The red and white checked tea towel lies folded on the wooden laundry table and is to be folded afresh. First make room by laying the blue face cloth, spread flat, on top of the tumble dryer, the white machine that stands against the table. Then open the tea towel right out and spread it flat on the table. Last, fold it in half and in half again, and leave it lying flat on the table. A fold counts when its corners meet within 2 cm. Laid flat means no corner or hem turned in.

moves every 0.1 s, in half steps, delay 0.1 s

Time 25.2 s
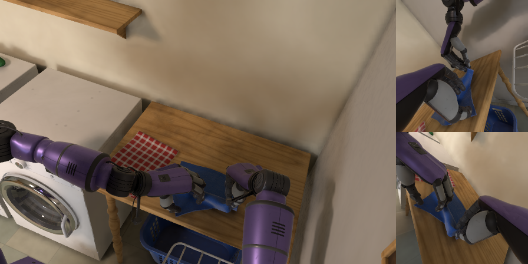C545 R560782445500600500476500597000t526568718i537593721m507592719r478588713l452592692e544735299 L516793446534593515414537464063t526462717i537373719m507373719r478372713l451368691e343731457

R496500497 L494508501499500503500t500502501
R492502498 L488508504498500505500
R484502500 L478508509496500509500t499505501
R480502501 L469508514494500514500t498508501
R476502501 L464508517493500517500t498510502
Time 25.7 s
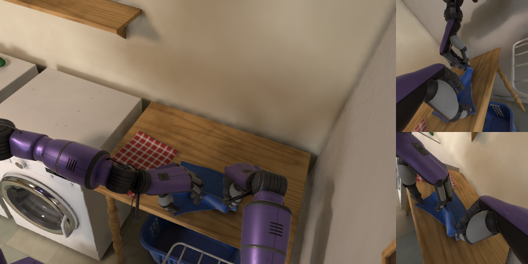C545 R558782446500600500476500597000t526568718i537593721m507592719r478588713l452592692e544735299 L513794447530594513413533464058t528457717i537373719m507373719r478372713l451368691e342730458

R474504502 L462510518492500520500t498511502
R476504501 L461512516491500521500t498511502e504480503
R476504501 L461514516492500523500t497511501
R476504501 L462514518493500522500t497512501
R478504501 L466514513494500519500
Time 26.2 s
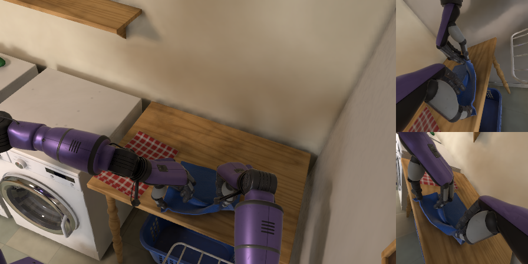C545 R552783447501600500476500597000t526568718i537593721m507592719r478588713l452592692e544736298 L502796451512599504409513462062t527461718i536373719m507373719r478372713l451368691e342723460

R484502500 L473512510496500514500t497510501
R490500498 L480510506498500508500
Lt498506500
R499498498
Lt499502500
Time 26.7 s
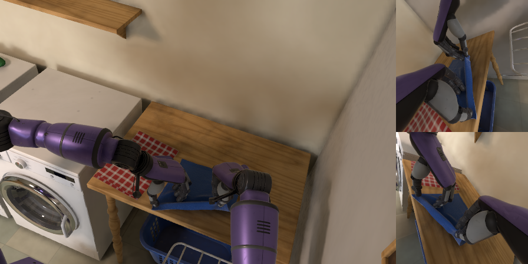C545 R548784447500600500476500597000t526568718i537593721m507592719r478588713l452592692e544737298 L496797453500600499408500462069t525468718i537373719m507373719r478372713l451368691e343721459

Lt500497500i500501500r500505500l500506500
Lt501491499i500503500m500502500
Lt501487498i500505499m500503499
Lt501488498i500505499r500502500
Lt501494500m500502500r500502500l500502500
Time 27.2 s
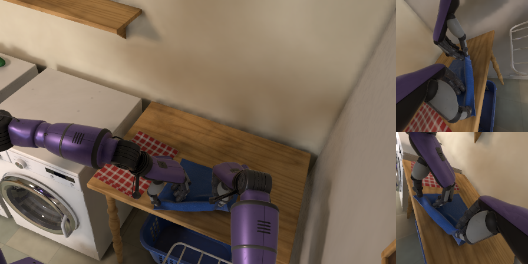C545 R548784447500600500476500597000t526568718i537593721m507592719r478588713l452592692e544737298 L496797453501600500408500461057t526459717i537376719m507375718r478377712l451374691e343721459

Lt500500501
Lt500502501i500501501r500502500l500502500
Lm500502500r500503500l500502500
L496506497t500503500l500503500
Li500501500r500502500
hold
Lt500502501
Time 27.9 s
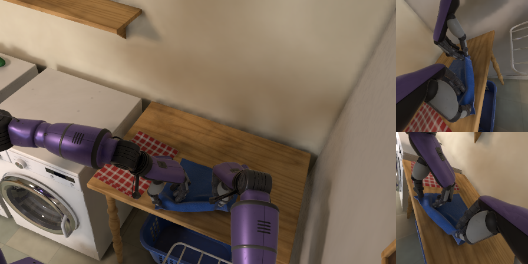C545 R548784447500600500476500597000t526568718i537593721m507592719r478588713l452592692e544737298 L496797453501600500408501461053t526457717i537378719m507377719r478382712l451379691e342721460

hold
Lt500503501
Lr500501500
hold
hold
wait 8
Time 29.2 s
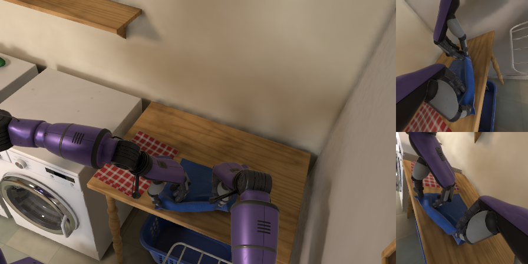C545 R548784447500600500476500597000t526568718i537593721m507592719r478588713l452592692e544737298 L496797453501600500408501461053t526457717i537378719m507377719r478383712l451379691e342721459

hold
hold
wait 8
Lt500498500i500503500m500502501
Lt501489498i500507499m500505500
Lt501480496i500512498m500507499l501501500
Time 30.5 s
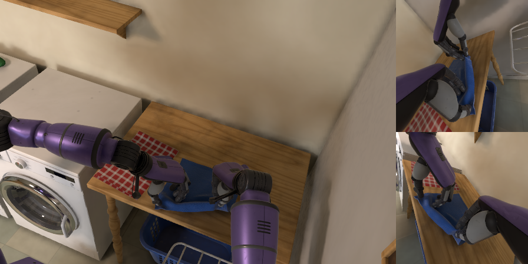C545 R548784447500600500476500597000t526568718i537593721m507592719r478588713l452592692e544737298 L496797453501600500408501461051t526456717i537379719m507378719r478383712l451379691e342721459

Lt502479495i500513497m500508498r500502500l501503500
Lt501485497i500511498m500507499r500503500l500504500
Lt500492498i500509498m500506499r500505500l500505500
R499498498 Lt500495499i499508499m500504500r500505500l500505500
R498500496 Lt500496499i499506499m500504500r500505500l500505500
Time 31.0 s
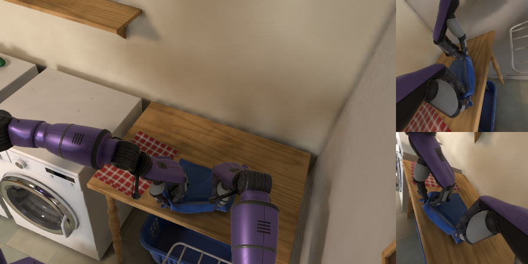C545 R547784447500600500476500597000t526568718i537593721m507592719r478588713l452592692e544737298 L496798453501600500408501461014t528431712i537393717m507389717r478387712l452384691e342721460

R498502496 Lt500496500i500506499m500504500
R498502496 Lt500496500i500506499m500504500r500503500l500503500
R496502497 Lt500496500i500506499m500504500r500503500l500503500
R496502497 Lt500496499i500506499m500504500r500504500l500504500
R495500496 Lt500495499i500507499m500504500r500504500l500504500
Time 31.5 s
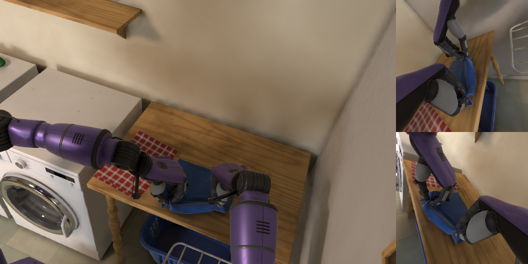C545 R547785447500600500476500597000t526568718i537593721m507592719r478588713l452592692e544737298 L496798453501600500408501462004t528427712i536398717m507395717r478393712l452390691e342721460

R495500496 Lt500494499m500503500r500503500l500503500
R496502497 Li499508498m500503500r500503500l500503500
Lt500493498i499509498m500503500r500503500l500503500
R498502496 Lt500492498m500503500r500503500l500503500
R498500496 Li500510497m500503499
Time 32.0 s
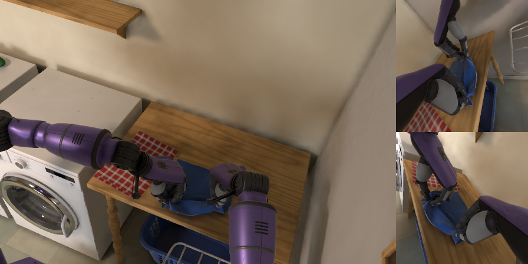C545 R546786447500600500476500597000t526568718i537593721m507592719r478588713l452592692e544737297 L496798453501600500408501461001t528427713i536399718m507399717r478399712l452396691e342721460

Lt500490497i500510497m500503499r500502500l500502500
R499500498 Li500511497m500503500r500502500l500502500
Lm500503500
Lt500490497i499512497r500502500l500501500
Lt500489496m500503499l500501500
Lt501488496i499512496r500502500l500502500
Lt501487496i500513496m500503499
hold
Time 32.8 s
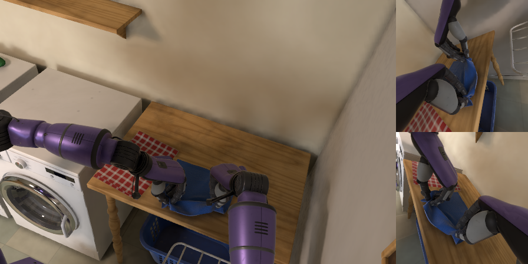C545 R545786447500600500476500597000t526568718i537593721m507592719r478588713l452592692e544737297 L496797453501600500408501461000t528427714i536400719m507403717r478404712l452400691e342721460

Lm500503499r500501500l500501500
Lt500487495i499514496m500503499l500501500
Lt500486495r500501500l500501500
Lm501503499r500501500l500501500
Li499514495m501504499r500501500l500501500
L496504497r500501500l500501500
R501496497 L496496497t500485495
R501492497 L497484499
R500486496 L496466502r500501500l500501500
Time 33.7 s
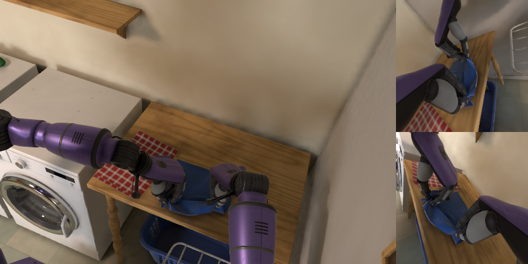C545 R546786447500600500476500597000t526568718i537593721m507592719r478588713l452592692e544737297 L496797453501600500408501461000t528427715i537400720m508405718r478406712l452403691e342721460

R498480496 L496450502i499515495
R497474499 L496442505502500499500e504476500
R495464503504500500500 L492438511503500496500e499474507
R492450506508500502500 L489428517503500494500t500484494e486472516
R490436510511500503500e500502530 L484422520502500492500e475452525
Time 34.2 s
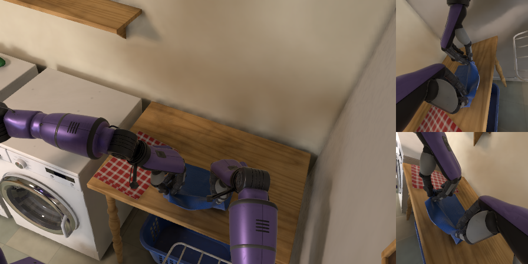C545 R545779448500600502476498597000t526568718i537593721m507592719r478588713l452592692e544736298 L495783456503600502408504461000t528427715i537400720m508405718r479407712l452403691e341714462

R486428512513500502500 L482418521503500489500e473446526
R487428514513500502500 L483416523503500489500e467462524
R486434512512500505500 L482422521502500492500
R490440512511500503500 L485432519503500494500
R494458506508500502500 L490456512503500496500
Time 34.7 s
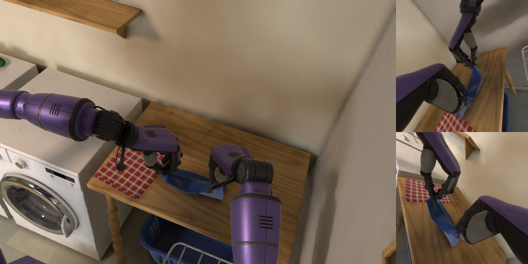C545 R541760453497599513476486596000t526568718i537594721m507592719r478588713l452592692e545732298 L491760463514599506409516461000t528427715i537400720m508405718r479407712l452403691e330700470

R496474502505500502500 L495474507499502498500
R500490500 L497488504
hold
hold
hold
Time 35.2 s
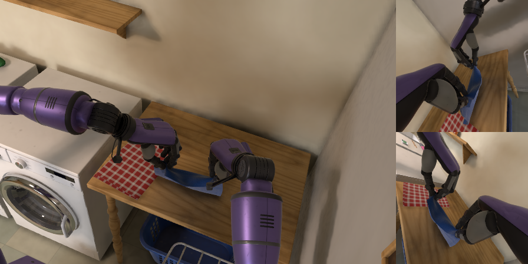C545 R540756455496599516476483596000t526568718i537594721m507592720r478588713l452592692e545732298 L490756465516599506409517462000t528427715i537400720m508405718r479407712l452403691e328698472

R498498496 L498498496502498499500
hold
R498498496
hold
R499498498
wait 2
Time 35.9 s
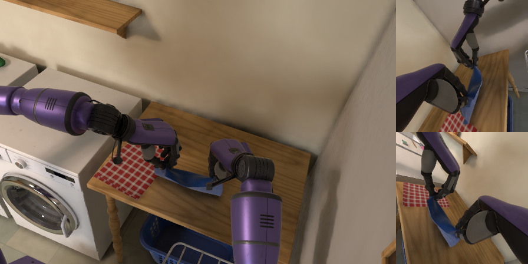C545 R540755455496599516476483596000t526568718i537594721m507592720r478588713l452592692e545732298 L490756465516598507409518461000t528427715i537400720m508405718r479407712l452403691e328698472

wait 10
R496484497503500501500 L496484500e497480499
R496466500 L491464505501498497500e494458501
R491438500505500502500e498518544 L485434510502494495500e486456503
R485418506508500502500e501502549 L479418516503490494500e482464505
R479414511507502501500 L473412526503490494500e478474510
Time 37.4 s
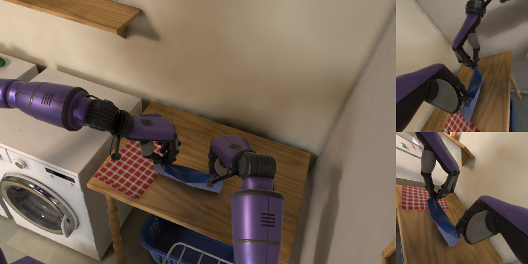C545 R539749456495598519476480595000t526568718i537594721m507592720r478588713l452592692e545732300 L489749466518598508411520459000t528427715i537400720m508404718r479407712l452404691e325689472

R470420520509500500500 L465420532503492494500e466480516
R456438532510500502500 L452438546503494494500e452490525
R443454542511500503500 L441452554503498494500e436498534
R435458548513500502500 L433458561503498494500
R430460551513500502500 L427462564503498494500
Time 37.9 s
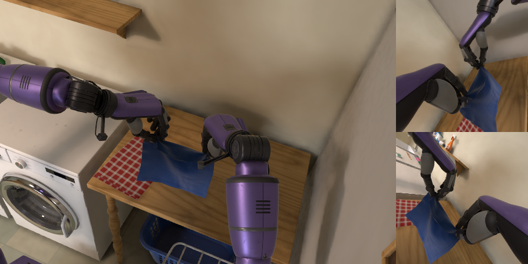C545 R531731462493596525477474594000t526569718i537594721m507592720r478588713l452592692e546730310 L480730476525596514416528454000t528427715i537400720m508404718r479407712l452404691e311680478

R430464551513500502500 L427466564503498494500
R431470553513498502500 L428472565502498495500e423514530
R430478555513498502500 L427478568503498496500e427514525
R427482559513500502500 L426484566501498497500e432538525
R425492563510500502500 L425494567501498497500
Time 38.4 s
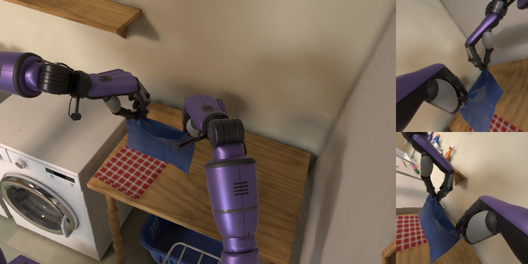C545 R510720479491593535477464591000t526569718i537594721m507592720r478588713l452592692e543733326 L460720496534592520420539454000t528426715i537400720m508404718r479407712l452403691e287681488

R424500565510500502500 L425502572502498499500
R426500564510500502500 L425500572502498499500
R426498562510500502500 L423500568502498499500m500505498e429526511
R426498564510500502500 L423500568503498496500e431520507
R424500565510500502500 L424500570501498497500
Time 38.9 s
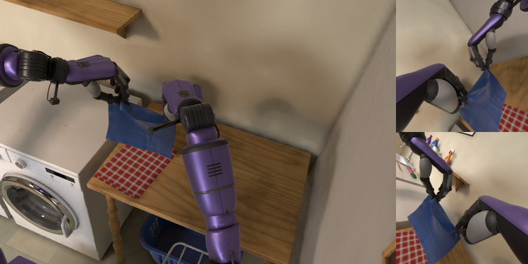C545 R490719498490591540478459589000t526569718i537594721m507592720r478588713l452592692e537737346 L439719515538590523423544454000t528426715i537400720m507404718r479407712l452404691e264689492

R424502565510500502500 L426504569501498497500
R426500564512500501500 L426500569501496497500
R425502563512500501500 L425498567503496496500e444522498
R426500562511500503500 L426498569503498496500e445514495
R427500564511500503500 L426500569503498496500e447518494
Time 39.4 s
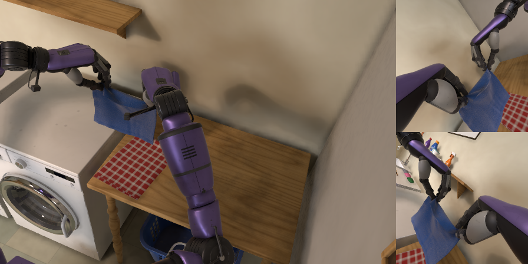C545 R470719517489589544479454586000t526569718i537594721m507592720r478588713l452592692e527740366 L419719535541587526426549454000t528426715i537400720m507404718r479407712l452404691e242694492

R426502566512500501500 L426500569503496496500e456520494
R424504565512500501500 L425502567501496497500e458522493
R425498563513500502500 L425496567503498496500e460520492
R426502562510500502500 L426500564503498496500e464518492
R426500566510502502500 L427498568502496495500e468516492
